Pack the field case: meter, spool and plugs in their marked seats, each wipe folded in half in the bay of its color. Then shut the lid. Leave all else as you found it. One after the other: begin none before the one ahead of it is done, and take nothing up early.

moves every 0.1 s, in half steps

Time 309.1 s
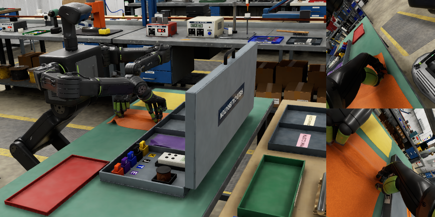C520 R486665673518598497545495589009t515536625i525564628m506555625r490540566l479539559e407605612 L444666695499600497544503589000t516455620i523442624m505444623r490459557l479459552e494614782

R495506497t500506500i499486498m500495500 L500500503l500499499
R495502497t500506500i499485497m500494500 L500496503t502483492i498513495m500511495r499499499
R495494497t500508499i499485496m500494499 L500488503t502482492i498514495r499499499
R496486498t500507499i498491498m500497499 L498480501502502499500m499511494
R497478500t501516494i497490497m499492495r500500499l500500499 L497476502
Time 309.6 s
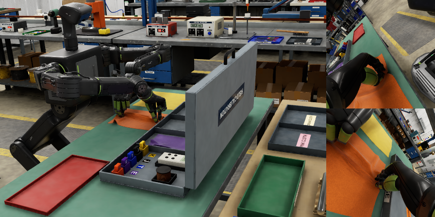C520 R485665673517598496545496589000t515538626i526552626m507552627r490540566l479539559e407604612 L444665695499600498545502589000t516456621i524444625m506445624r490458556l478458551e494613782

R498472501t502527488i495486494m498486492r500500497l500500497 L497474502t502481491m500512494r500499500e500478500
R498474501t504535483i494482492m497482490l501500497 L498476501
R498480501r500500497 L498482501
R500490500r500500497l501501498 L498490501t503480491i496513495
Rl500500498
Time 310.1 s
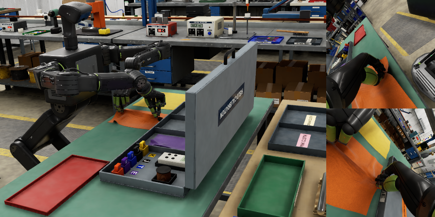C520 R485659673517598496545496589000t514540625i523551626m507550626r490540562l479539556e406601612 L444659695500600498545502589000t516456621i524444625m507446624r490457556l478458551e494609782

Rr500500497l500500498 Lm499512494
Rr500500497l500500498 Li497515494
Rl500501498 Lt503480490m498513494
Rr499501498l500501498
Lt503479490
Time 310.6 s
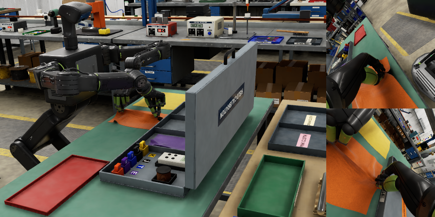C520 R485659673517598496545496589000t514540625i523551626m507550626r490540558l479540553e406601612 L444659695500600498545502589000t515456622i523444625m505446625r490457556l478458551e494609782

Rr500501499l500501499 Lt503479490m500513493
Rr500501499l500501499
hold
R498502501r500501499 L497502502
R498510501r500501499 L497508502
R499516498 L498516501
R499520498r499501499 L498520501
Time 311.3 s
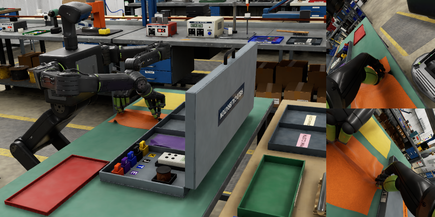C520 R485661673517598496545496589000t514540625i523551626m507550626r490542556l478541551e406602612 L444660695499600498545502589000t515456622i523444625m505446625r490457556l478458551e494610782

R500518500 L498518501
R498512501 L498512501
R498508501t504533485i496483493m497485491r500501500 L500508503t503480490m501512493
R501502504t503522491i498490496m498492494r500499502l500500501 L501506507t502489495i499509496m501506496r500502502l500501501
R503500508t501506497i500500499m499502498r500498506l501499503 L503504513t500506501i500498499m500495500r500504505l500501503
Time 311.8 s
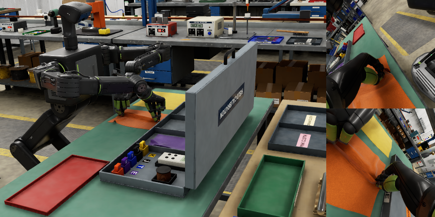C520 R485664673517598496545496589000t514539626i523551626m507550626r490543556l478542551e407604612 L445664695500600498545502589000t516455622i524444625m507446625r490457556l478459551e494612783

R503500508t501491499i500512500m499513499l501498507 L505504516t499519503i500488500m499486501r500501506l501502507
R503500508t500496499i500509500m500507499r500499507 L505502516t499517503i500492500m500490501r500501505l501502507
R502500509t500484500i500517499m500516500 L506500513t499522502i500484501m500483501
R502498509t500490500i500510499m500514500r500499503l500500502 L503498510t500512500i500490500m500490500r500500502l500500502
Ri500506500m500509500r500500502 Lt500510500i500493500r500500502
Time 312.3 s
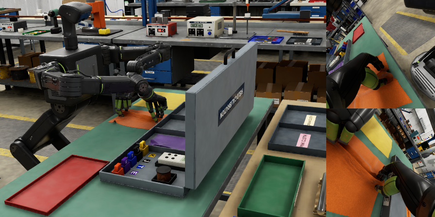C520 R486665675517598496545496589025t515528624i524567625m506568625r490540565l479539558e409604613 L446664699499600498545502589036t515479625i524427626m506427626r490460563l479461559e494613787

Rt500498500m500501500 Lt500503500r500500502
Lt500501500r500500502
Lt500499500
Rm500499501
hold
R497498500m500499500
hold
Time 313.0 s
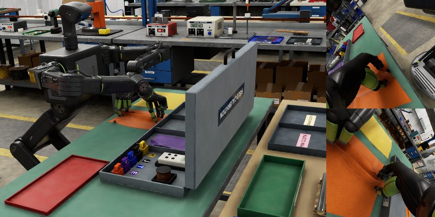C520 R486664675517598496545496589028t515525624i524568626m506568626r490540566l479540559e409603613 L446664699499600498545502589040t515481624i524426625m506426625r490460566l479461559e494612787

hold
R497490500 L500490500
R496480498 L500480497
R492470493 L498472491
R489468486t500505500i500495500m500495500 L495470484t500495500i500505500m500505500
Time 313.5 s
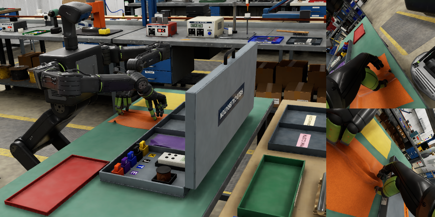C520 R486662674517598496545496589027t515525624i524568626m506568625r490540566l479540559e407602612 L446662698499600498545502589040t515481624i524426625m506426625r490460566l479461559e494611786

R481478469 L486478470
R474492454t500510500i500494500m500490500 L478490456t500490500i500510500m500510500e502488445
R471502444t500505500i500494500m500495500 L473502447t500489500i500512500m500512500e501494433
R469508445t500505500i500494500m500495500 L472510446t500496500i500505500m500505500e498502433
R478512459t500501500i500498500m500499500 L478514459t500496500i500506500m500506500
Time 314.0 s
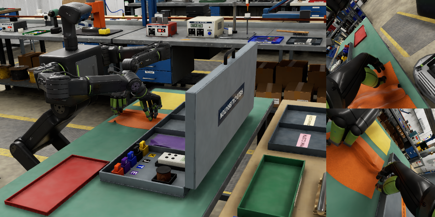C520 R480659662518598496545496589010t515534625i524559626m506558625r490540566l479540559e397604607 L441659686499600498545502589016t515469624i524439626m506439625r490460566l479461559e494608772

R483522475t501507498i499496499m500496499r500500499 L485520478t500496500i500506500m500505500
R493520491t500503500i500498500m500498500r501500500 L494518492i500506500
R497522500t500506498i500495499m500497499r500500499e503504500 L497522500t500495500m500503500
R500518503t501510497i499493498m500495498r500500497l500500498 L500520503t500498499i499502499m500501499
R501512502t500499501i501500500m500500501r500500501l500500501 L500514503t500494498i499504499m500504498r500500499l500500499
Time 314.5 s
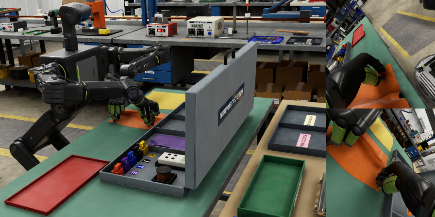C520 R477665659517598496545496589000t515540623i524555625m506555625r490540565l479540559e394606606 L439665683500600498545502589006t515465625i524444626m506444626r490460566l479461559e494612767

Ri500502501m500502501r500500501 Lt500498500i500501500m500501500r500501500l501500500
Rr500500502l500500501 L500502503t500495499i500503499m500503499r500500499l500500499
R496502495i500503501 L498502497t501492498i499504499m500503499r500500497l501500497
R493502488t500497500 L493502491m500504498
R489502480i501503500 L489502483t500496499m500502500r500500497
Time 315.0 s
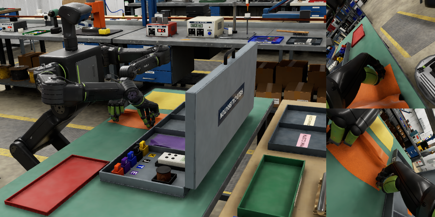C520 R477666658517598496545496589003t515539624i524557626m506556625r490540566l479540559e394607605 L439666682499600498545502589000t515458623i523449624m506448624r490460563l479461557e494612766

R487504477 L487502474t500499500r500500497l500500498
R484504474 L485500471t500499500i501499501m500500501l500500498
R483504472i499496499 L482502471t500499500r500499498l500499498
R483504472t500501500i499495499 L482502471t501499500r500499500l500499500
R483504472i499496499 L485502471r500499501l500500501
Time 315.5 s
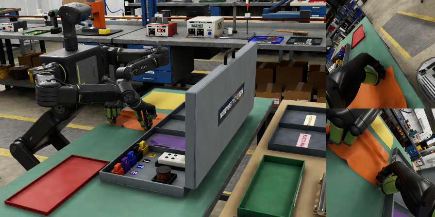C520 R474666652518598496545495589006t515537624i524560626m506556625r490540566l478540559e388608603 L435666675500600498545502589000t514463625i523450625m506448625r490459560l479460554e492612758

R483504472t500505499i499495498m500498499r500500499 L485504471t501497499r500500502l500500502
R484504474t501507498i499494498m500496499r500500497l500500497 L483504472i500499500r500500502l500501502
R487504477m500497499l501500497 L484504477t500496499m500499500r500500502l500500502
R489502483t500503499i499496499r500500497 L488502482r500500502
R491496489t499495502i500499500m500503501r500500502l500500502 L493498491l501500502
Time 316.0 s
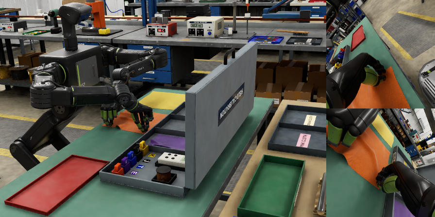C520 R471666646517598496545495589000t516543623i524556625m506553624r490540563l479540557e384609602 L432666668500600499545501589003t514466625i523449625m506448625r490459563l478460557e490613750

R496488495r500500502l500500502 L498490497t501495499i500496501m500496501r500500502l501501502
R498476501m500502501 L498480501r500500502l500500502
R502470509t500493500i500505500m500505500r500500501l500500501 L501472507t500504500i500492500m500493500l500500501
R510474525m500505500r500500501 L506472521m500495500l500500501
R518480542t500495500i500505500m500505500 L515478534t500506500i500494500m500495500e511484533
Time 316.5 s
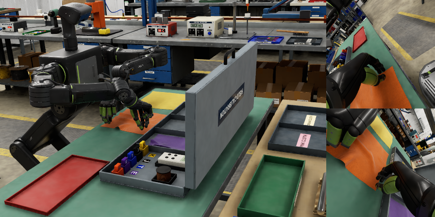C520 R471661646517598496545496589009t515535624i524559625m506559625r490540565l479539559e384607602 L432661669500600498545502589008t515464624i523442625m506441625r490459566l479461559e490610752

R529486559t500491500i500509500m500509500 L525488551t500509500i500491500m500492500e516488556
R535490569t500494500i500506500m500506500e553486519 L530494563t500506500i500495500m500495500
R534496575t500487500i500512500m500512500 L532498572t500513500i500488500m500488500
R537488573t500495500i500504500m500504500 L532490566t500505500i500495500m500495500
R529498559t500489500i500511500m500511500 L526496556t500512500i500489500m500489500
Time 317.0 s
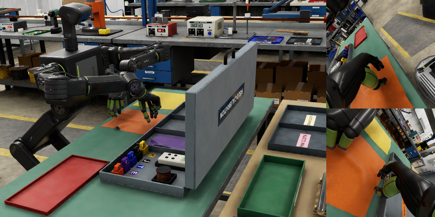C520 R480659664517598496545496589034t515523624i524571625m506571625r490540566l479539559e399603608 L440659685500600498545502589033t515477624i523429625m506429625r490459566l479461560e494609770

R519496543 L518496539
R507498522 L507498522
R501498507i500502500m500502500
Lm500499500
hold
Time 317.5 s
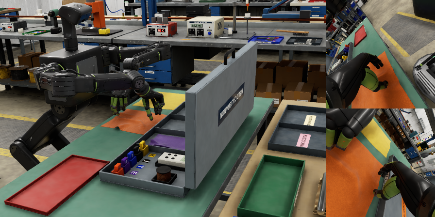C520 R483659670517598496545496589048t515516624i524579625m506579625r490540566l479539559e403602610 L443659690499600498545502589048t515485624i523422625m506422625r490459566l479461560e494609777

R497500500t500497500i500503500m500503500 L498500501t500503500i500497500m500497500
R496508498 L499508506m500497500
R492518496t500495500i500504500m500504500 L496518508t500504500i500495500m500495500
R491524495 L495524509m500497500
R491524495 L496526508
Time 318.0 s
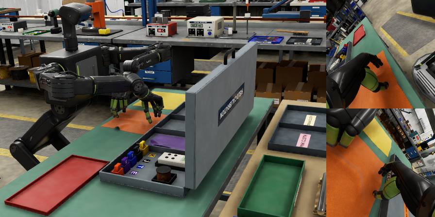C520 R482662669517598496545496589057t515511624i524582625m506582625r490540566l479539559e402604609 L442662691499600498545502589056t515489624i523417625m506417625r490459566l479461560e494611777

R495520497 L499520506
R497514500 L500514503
R500508500 L500510503
R498506501 L498506501
hold
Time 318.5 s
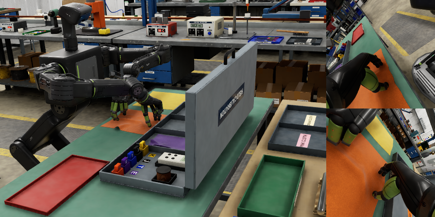C520 R481666668517598496545496589058t514510624i524583625m506583625r490540566l479539559e402605609 L442666692500600498545502589058t514489624i523417625m506417625r490459566l479461560e494614778

Rt501505500i500496500m500496500 L501506502t501496500i500505500m500504500
R502506503t501508500m500497500 L502506506t501489500r500500499l500500499
R505504509t502516499i499493500m500493499r500500497l500500498 L505506509t502478497i500510499m500509498r500500497l500500497
R504506512t502527496i499489499m500490498 L506506513t503467493i499514498m499514496l501500497
R506506513t503534493i499486498m500487497r500500497l501500497 L506506513t503468493i499514498m499513497r500500497
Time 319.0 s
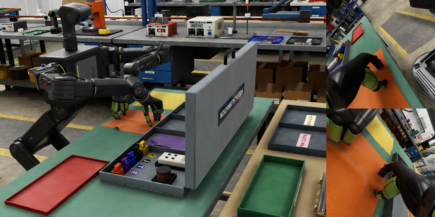C520 R482666669517598495545497589043t514517624i523575625m506575624r490540564l478539558e403605610 L443666693500600498545501589033t515473622i523425625m506426623r490459563l479461557e494614780

R504504515t503531492i499487498m499487497r500500497 L504504512t502478494i499515498m500512498r500500497l501499497
R504502515t502520494i499488498m499488498l501501498 L507504515t501489497i499516497m500509499
R504502512t501510497i500489498m500491498r500500497l500500498 L507504515t500493498i499514497m500508499r500500497l500500498
R503500510t501506499i500490498m500492499r500500497l500500498 L506502513t500494499i499511498m500508499r500500497l500500498
R503500510t500505499i500491498m500493499l500500498 L504502512t500493498i499510498m500508498l500500498
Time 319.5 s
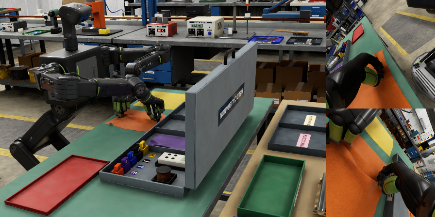C520 R484666672517598496545496589000t517550617i523559623m506558621r490540560l479540554e405605611 L445666696499600498545503589000t517452618i523437623m506439622r490460559l479460554e494614784

R503498510t500506498i499492498m500494499r500501497l500501498 L503502513t501491497i499511498m500508498r500499498l500499498
R503498513t501508497i499492498m500494499l500501498 L504502515t501490496i499513497m499509497
R506500513t501510497i499491498m500494499 L505504516t501489495i499513496m499510496r499499498l500499499
R503500510t501510496r500501499l500501499 Lt501488495i499514496r499499499l500499499
R501500504t502511495i499491497m500494498l500501499 L501504507m500509497
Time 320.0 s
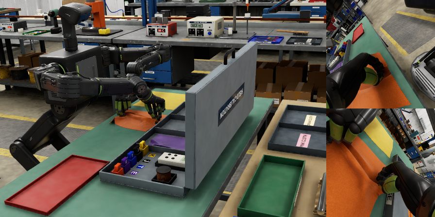C520 R485666674517598496545496589000t516549619i523555623m506553622r490541557l478541552e407605612 L446666698499600497545503589000t518452619i523439625m505444622r490458557l478459552e494614787

R500498503t502513494i498490497m500493497r499501499 L499500506t500488494r500498499
R498494501r499501499 L498496504t500487494i497515495m500508497e502490499
R497486500r499502499 L498490501t500486493m500508496e502486496
R496480498t501514494i498488496m499493497 L497482500
R498474497i498487495r500501500 L496476498t500485493i498515495
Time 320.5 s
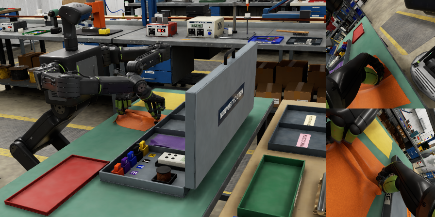C520 R484664674517598496545496589000t517550619i523555625m507552622r490543556l478542551e407604612 L446664698499600498545502589000t518452620i523440625m506446622r490457556l478459551e494612786

R498474497t498491505i500498501m500501503r501497510l501497509 L495476497
R498474497t498492505i500496501m500500503 L496476495m500508497
R496480498t498494504i499495500m500498502 L498480497t500484492m500509496
R497488500t499504498i498493497m499496498r500500502l500500501 L497488500i497516494
Rt501519492i497488495m499490495r500501498l500500498 Lt500483492
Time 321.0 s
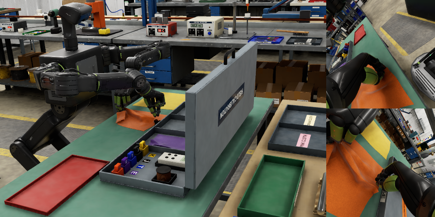C520 R484659673517598496545496589000t516544624i524552626m506551625r491540565l479539560e405602611 L445659697500600498545502589000t518452620i523441626m506446623r490457556l478459551e494609785

Rt503528486i496484493m499486492r500500497l501500497
Rm499487493 Lm499509496
Ri495486493r499500497l501501497 Lm499510495
Rt502518490i494490495m500493495 Lt500483491i498517493
Rt502513493i495493496m500497498r500500497l500500498
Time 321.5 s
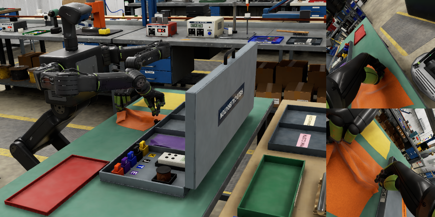C520 R484659673517598496545496589000t516556619i525546623m505542620r490540561l480539556e406602612 L445659697499600498545502589000t518452621i523440626m506446623r490457556l478459551e494609785

Rt502514492i495492496m500497498r500501497l500500498
Ri496490495l500500498 Lt500482491
Rr500501497l500501498
Rr500501498l500501498
hold
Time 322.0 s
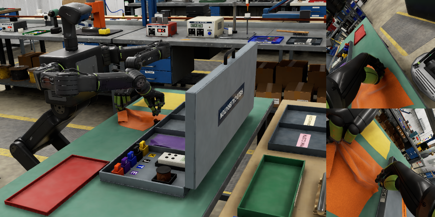C520 R484659673517598496545496589000t514558618i524547623m505541619r490541557l479540552e406602611 L445659697499600498545502589000t519452621i525441626m506448623r490457556l478459551e494609785

R497496500t503509495i497493497m501499500 L499498498t499485493i496515495m499507497r500500501
R496494498t502495501i499501500m501507503r500499504l501499502 L496498495t497498498i497508497m500500499r500501502l500501501
R496492495t501478505i500511501m501517505l501499506 L492498493t496517503i498495499m500487502r500501505l501502506
R495492494t499472506i500520502m501526506r500499508l500499505 L491498492t496526504i499487500m501483502r500502505l501502508
R495490494t499474507i500515502m501522507 L490496490t496523504i500490500m501484503
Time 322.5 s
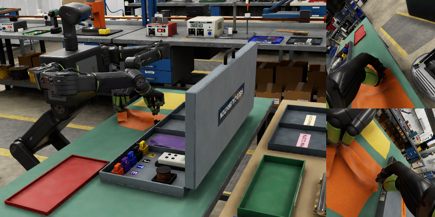C520 R484658672517598496545496589000t516556617i523549623m505542617r490541561l479539555e405601611 L444659696499600498545502589004t517459622i523440625m506442624r490458559l479460555e494609783

R495490494t500467508i502523503m501532509r500500504l500500502 L489494493t499519501i500487500m500485501r500500502
R495490494t500466509i501523504 L492488496t500510500r500500502
R495492497i501523504l500500502 L493478501i500494500r500500502
R496494498t498471505i499513501m501520505 L494478502t500502500r500500502
R497496500 L497488502r500500502
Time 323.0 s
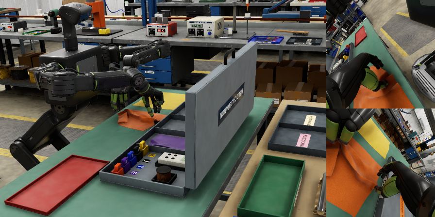C520 R483656671517598496545496589036t515524625i524574626m506574626r490541566l479539559e403601610 L442656695500600498545502589045t515483624i523423625m506423625r490459564l479461559e494607781

Rt500493500l500500501
Ri500501500 Lr500501501
Lr500501501
L503500495t500497500i500501500m500502500
L511502481t501487498i500506499m500506498r500500499l500500499
